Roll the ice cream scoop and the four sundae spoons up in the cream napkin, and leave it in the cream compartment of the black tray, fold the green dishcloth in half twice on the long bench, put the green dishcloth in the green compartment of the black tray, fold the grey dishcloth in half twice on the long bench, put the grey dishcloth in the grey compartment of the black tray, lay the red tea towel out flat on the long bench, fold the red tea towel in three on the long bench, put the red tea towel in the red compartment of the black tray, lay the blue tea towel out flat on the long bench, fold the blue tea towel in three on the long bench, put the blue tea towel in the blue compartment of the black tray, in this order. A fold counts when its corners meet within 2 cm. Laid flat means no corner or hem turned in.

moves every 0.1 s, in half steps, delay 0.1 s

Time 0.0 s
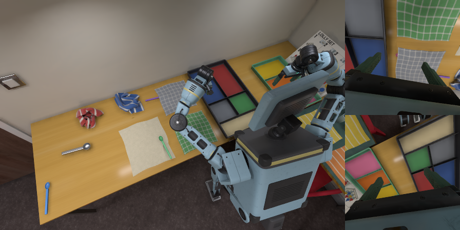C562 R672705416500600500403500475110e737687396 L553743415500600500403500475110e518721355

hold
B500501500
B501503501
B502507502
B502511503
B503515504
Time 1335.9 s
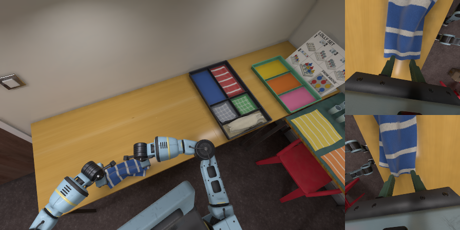C562 R470769312500600500460500591043e547711313 L417770288500600500541500409035e378708222

R511512483 L521516478
R507518488500498500500 L515518482e499500497
R505524493 L511522489
R503528497 L506524496
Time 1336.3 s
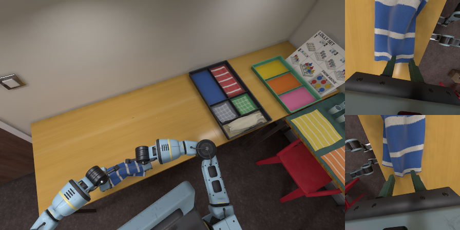C562 R472772309500600500459500591043e549713314 L421774284499600501541501409035e377708221

R503530499 L501526498498500499503
R501528498 L500522500
R498518499 L500516500500500500496
R500508500 L500508500
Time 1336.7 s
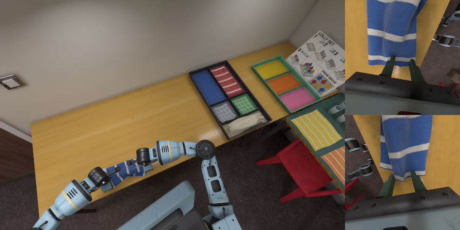C562 R473778308500600500459500591043e549716314 L421779283500600500541500409038e377711221

hold
L499506497500500500497
hold
hold
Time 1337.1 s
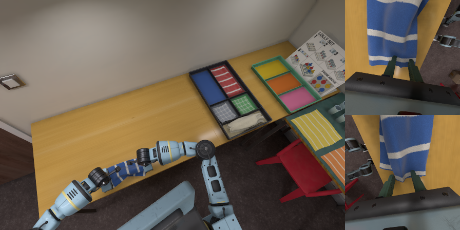C562 R473779308500600500459500591043e549717315 L421779284499600501541501409032e377711221

hold
R497502501
R497504501
R500506500 L501506498498500499505
R500506500
R500506500500500500494 L499506497498500499497
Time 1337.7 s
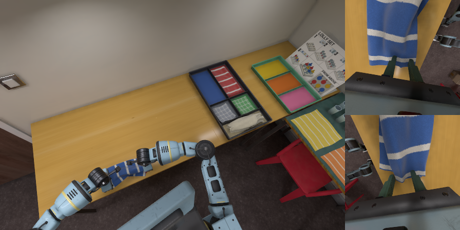C562 R473779308500600500459500591043e549717315 L421779284499600501541501409032e377711221

R500506500
hold
L501506498497500501497
hold
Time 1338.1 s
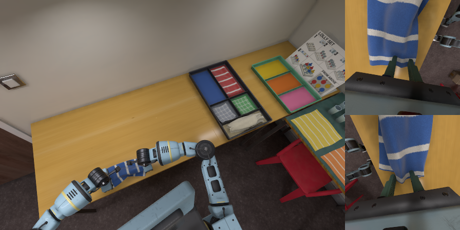C562 R473779309500600501459499591037e549717315 L421779284500600501541501409030e377711221

hold
R501508498498500499494 L499504497498500499497
R501506498
L501506498
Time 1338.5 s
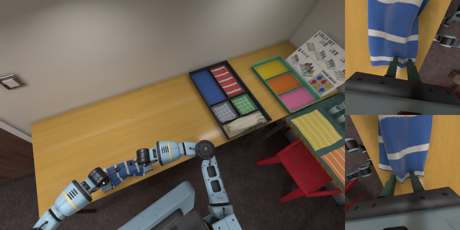C562 R473779309499600501459499591037e549717315 L421779283499600501541501409024e377711221

hold
R501506498499500497493 L501506498498502499495
hold
L499506497498500499500
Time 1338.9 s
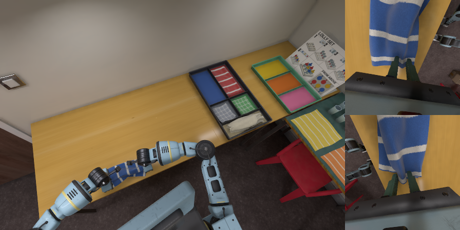C562 R473779309500600501459499591025e549717315 L421779284499600501541501409020e377711221

hold
R501506498498500499494 L501506498498500499495
hold
R503506499498500499497 L501506498498500499497
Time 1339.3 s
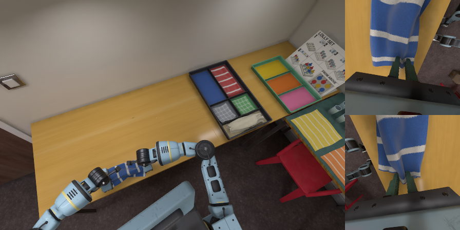C562 R472779309500600501459499591019e549717314 L421779284500600501541501409015e377711221

hold
R501506498498500499496 L499506497498500499497
hold
R501508498498500499497 L499506497500500500497
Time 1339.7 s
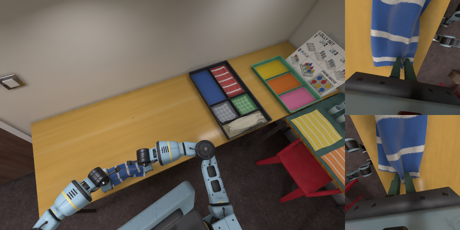C562 R473779309500600501459499591013e549717315 L421779283500600501541501409011e377711221

hold
R501506498499500497497 L500506500497500501497
hold
hold
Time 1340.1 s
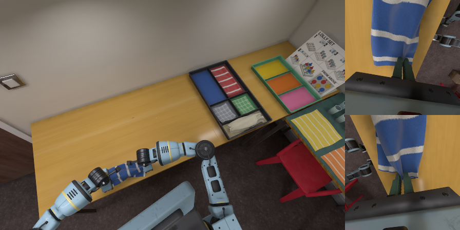C562 R473779308500600501459499591008e549717315 L421779283499600500541501409005e377711221

hold
R500506500498500499497 L498504499500500500497
hold
L500506500
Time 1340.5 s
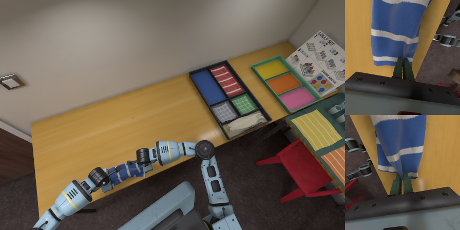C562 R473779309500600500459500591007e549717314 L421779283499600500541501409004e377711221

hold
R502506501500500500497
hold
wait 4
R499498502 L500498500
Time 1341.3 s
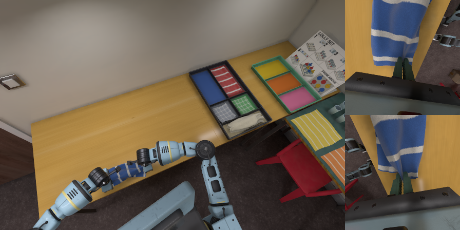C562 R473779309500600501459499591006e549717315 L421779283499600501541501409004e377711221

R500488504 L499488502499500497500
R498474506498500499500 L498474506
R496464509 L495464509
R495462513 L495460513498500499500
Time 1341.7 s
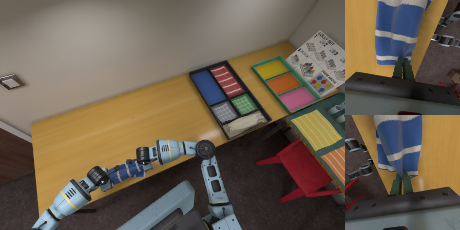C562 R472775310500600500459500591006e549716314 L421775284500600500541500409004e377710221

R495466518499500497500 L495462518
R496470522 L496466522
R496470522 L494472526
R493472523 L495474528
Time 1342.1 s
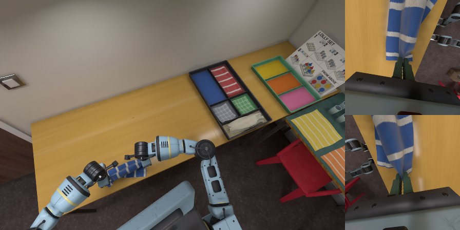C562 R471768314501600499459501591006e548713314 L420767288500600499541499409004e379707223

R492474525 L495472528
R492476525 L495472528e515482517
R492476525 L494472528
R494482521 L495478524
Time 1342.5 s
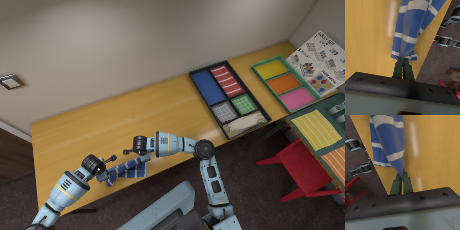C562 R470762319501600499459501591006e546710313 L419761294500600499541499409004e382704226

R497488514 L495488518
R497492507 L498494510
hold
hold
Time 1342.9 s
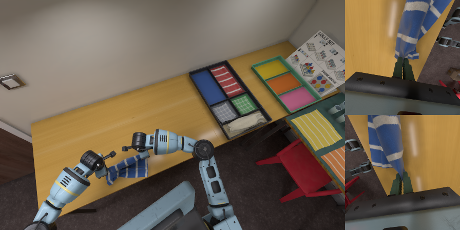C562 R469760322501600499459501591006e545709313 L418759298500600499541499409004e384703229

hold
hold
hold
R504492500502500501500 L503492499502500501500
R509482499506500502500 L507482498504500501500
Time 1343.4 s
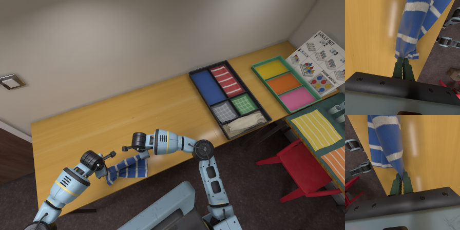C562 R469760322501600499459501591006e545709313 L418759298500600499541499409004e384703229

R513470499507498505500 L511472500506500502500
R516462498507498505500 L513466499507500503500
R518460498507500503500 L516462498509500504500
R519460496509500504500 L518460498509500504500
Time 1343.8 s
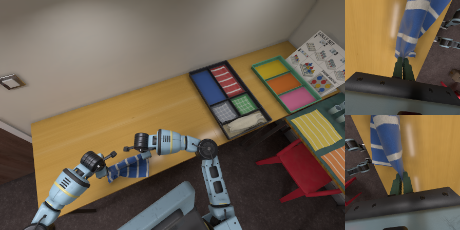C562 R472754321498600504459496591006e549705313 L420753297499600504540504409004e384700228

R517458496509500504500 L518460498509500504500
R515456495509500504500 L515462499509500505500
R517458496509500504500 L515460499509500505500
R519460495509500504500 L516462498509500504500e507474492
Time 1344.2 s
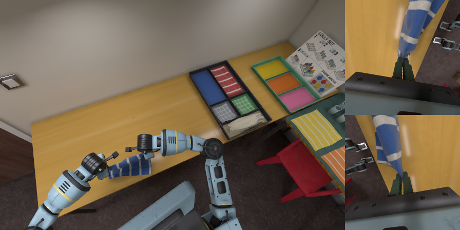C562 R475745321496599511459488591006e554700312 L424745297495599511540512409004e385696226

R520460493507500505500e526474493 L518462492507500503500
R521460489505500504500 L520462486507500503500
R523462485506500502500 L523460485507500503500
R523466485506500502500 L524464483506500502500
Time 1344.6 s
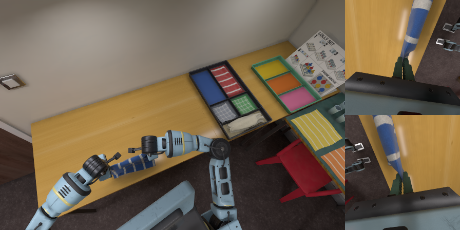C562 R480736319492598517460482590006e560695311 L428736295493598517540518410004e386690225

R522466487506500502500 L526464482506500502500
R523462485506500502500 L527464480506500502500
R522462483506500502500 L524464482506500502500
R522464483506500502500 L523464485504500501500
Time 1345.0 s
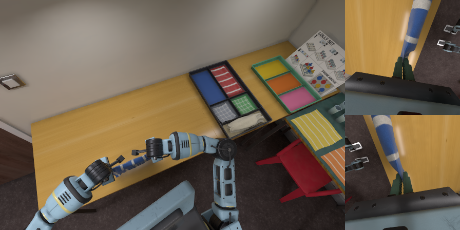C562 R485728316491597521460477589006e565691310 L433728292491597521539523411004e387686223

R526470482 L524470483
R530476479 L527478480502500501500e504498506
R527488480498500499500 L525490480500500500500e503504510
R519498484496500499500 L519500484496500499500
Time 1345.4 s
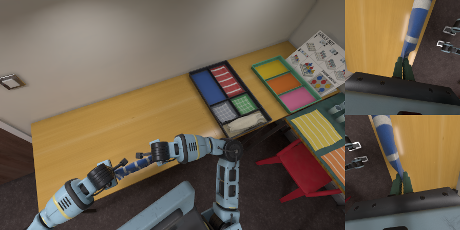C562 R490722312489597523460474588006e570688308 L439722288490597524539526412004e389683223

R509502493 L512504492
hold
R500500500
hold
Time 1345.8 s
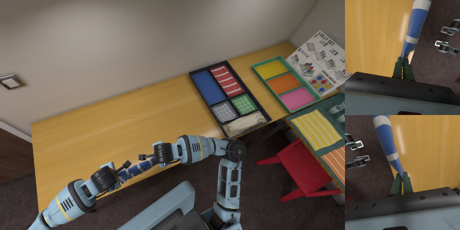C562 R493721310490597522460476589006e572688308 L441722285491597522539524411004e389683224

hold
hold
hold
hold
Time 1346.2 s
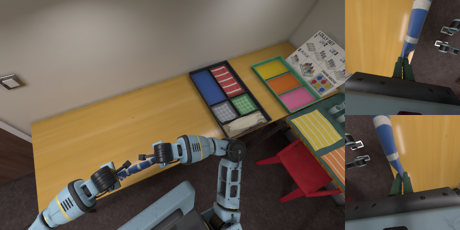C562 R493721309490597522460476589006e572688308 L441722286491597522539524411004e389683224

hold
hold
hold
hold
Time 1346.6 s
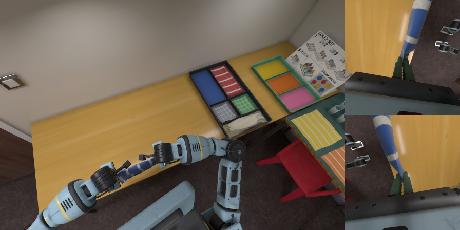C562 R493721309490597522460476589006e572688308 L441722286491597522539524411004e389683224

hold
hold
hold
R499508504 L499506504
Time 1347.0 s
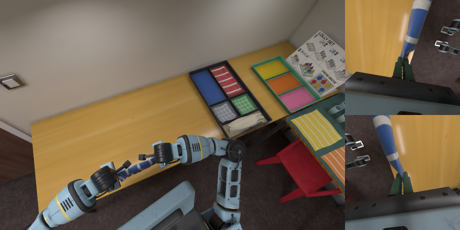C562 R493721309490597522460476589006e572688308 L441722286491597522539524411004e389683224

R499518508498500499500 L496516509498500499500
R498528512496500499500 L494526515494498498500
R493534517495500496500 L492532521494498498500
R490532520 L491532524496500499500
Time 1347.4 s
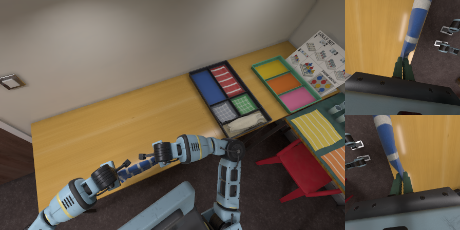C562 R493725311491597520460478589006e572690309 L441725287491598520540522411004e389685225

R489528524498500499500 L490528526
R487524527 L487526529498500499500
R488526530498500499500 L485526533
R488526532498500499500 L483526532498500499500
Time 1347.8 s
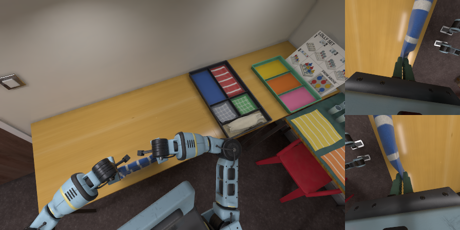C562 R490731316492598518460480589006e570694311 L438731293492598518540519410004e389689228

R488526530498500499500 L485524528
R487524529498500499500 L487524529
R485524528e486508503 L488524530498500499500
R486526531e486508503 L487526529
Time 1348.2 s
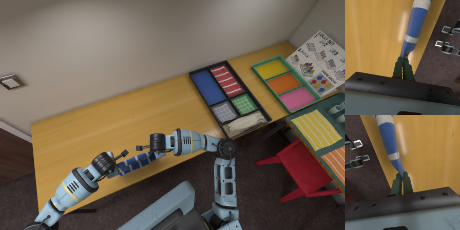C562 R487737323493598516460482590006e567697312 L435737300493598516540518410004e390693232

R488524532498500499500 L485524528
R486524531 L486526531500500500500
R487524529 L486526531
R488524530500500500500 L486526531498500499500
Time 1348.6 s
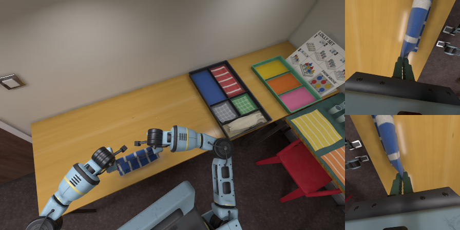C562 R484742329494599515460484590006e564700313 L432742306493599515540517410004e392696235

R488522532 L487524529
R486524531498500499500 L488524530
R486524531 L488524532500500500500
R486524531 L488524532
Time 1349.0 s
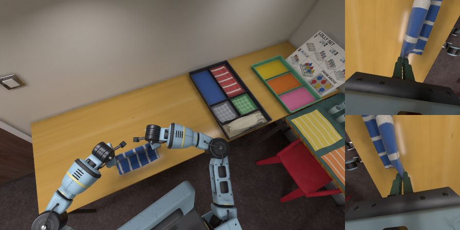C562 R481747336494599514460485590006e560703314 L429748313493599514540515410004e394700239

R487526529500500500500 L488524532498500499500
R486524531 L484524530
R485522533 L484524530
R486522531500500500500 L487524529
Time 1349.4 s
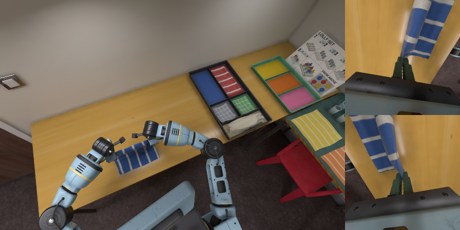C562 R478753343494599513460485590006e555706314 L426753320494599513540514409004e397703243

R486522531 L488522530
R486524531 L488522532
R487524529 L488522530
R487524529 L488522530
